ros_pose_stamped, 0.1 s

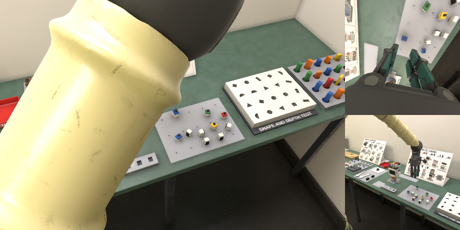R 762 -531 131, -1 0 -100, -95 -30 1, 31. Base. Camera 185 -496 751, 62 -5 -78, -6 -100 2
pose: {position: {x: 0.7619, y: -0.5307, z: 0.1307}, orientation: {x: 0.807, y: -0.591, z: -0.004, w: 0.003}}
gripper: {position: 0.0311}
base: {forward: 0.0000, left: 0.0000, turn_left: 0.000}

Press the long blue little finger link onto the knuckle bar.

pose: {position: {x: 0.7653, y: -0.5420, z: 0.0890}, orientation: {x: 0.807, y: -0.591, z: 0.001, w: 0.004}}
base: {forward: 0.0001, left: 0.0000, turn_left: 0.000}
